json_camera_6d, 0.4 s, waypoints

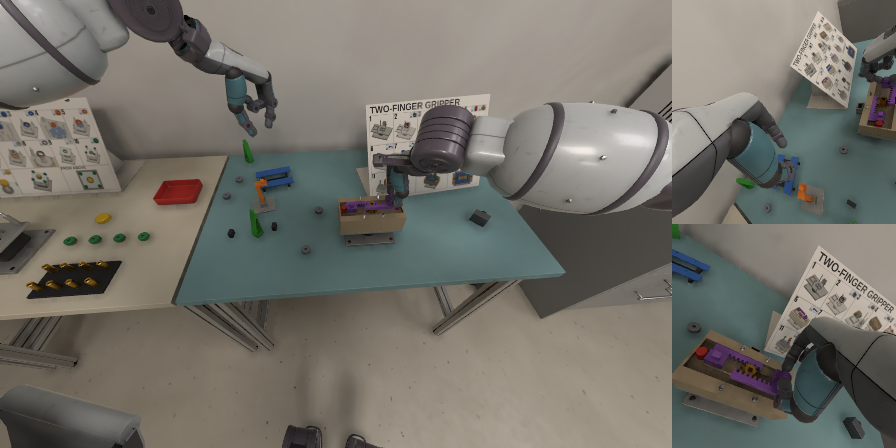R 155 -73 610, 0 67 74, 3 -74 67, 4, tips 24 40 134, 28 72 136, 9 56 78. L -180 -235 529, 0 63 78, -59 62 -51, 14, tips 21 -34 153, 23 -82 154, 8 -55 93. Base. Head 11 51. Camera 559, 0 -63 -77
{"right": {"position": [0.155, -0.073, 0.610], "rotation": [-1.000, -0.017, 0.021, 0.026, -0.744, 0.668], "gripper": 0.004, "thumb": [0.024, 0.040, 0.134], "index": [0.028, 0.072, 0.136], "middle": [0.009, 0.056, 0.078]}, "left": {"position": [-0.180, -0.235, 0.529], "rotation": [0.804, 0.461, -0.375, -0.595, 0.623, -0.508], "gripper": 0.014, "thumb": [0.021, -0.034, 0.153], "index": [0.023, -0.082, 0.154], "middle": [0.008, -0.055, 0.093]}, "base": [0.000, 0.000, 0.000], "head": [0.185, 0.885]}

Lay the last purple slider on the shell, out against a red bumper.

{"right": {"position": [0.155, -0.065, 0.620], "rotation": [-0.997, -0.062, -0.035, 0.022, -0.735, 0.677], "gripper": 0.000, "thumb": [0.026, 0.053, 0.128], "index": [0.029, 0.061, 0.130], "middle": [0.009, 0.056, 0.078]}, "left": {"position": [-0.180, -0.235, 0.529], "rotation": [0.804, 0.461, -0.375, -0.595, 0.623, -0.509], "gripper": 0.014, "thumb": [0.021, -0.034, 0.153], "index": [0.023, -0.081, 0.154], "middle": [0.009, -0.054, 0.092]}, "base": [0.000, 0.000, 0.000], "head": [0.180, 0.883]}
